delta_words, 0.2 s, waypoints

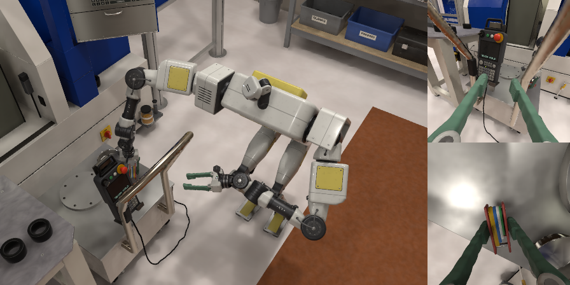R -457 1834 1514, 0 100 -1, -99 0 -14, 35. L -114 1507 1186, -96 22 16, 19 10 98, 48. Camera 2269, 0 73 69, 100 0 0

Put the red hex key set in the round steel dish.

R left 10 up 30 away 5 tipaway 0 close 35 L down 1 tipaway 0
